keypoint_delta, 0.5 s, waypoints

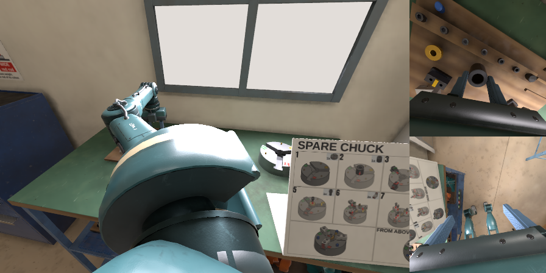R 451 156 -81, 0 100 0, 18 0 -98, 110. L -234 428 682, 1 100 1, 100 -1 6, 42. Base. Head 80 34. Camera 489, 0 56 83, 100 0 0

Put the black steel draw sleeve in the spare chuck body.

L519458495491501495507500502 B500500500 E500500
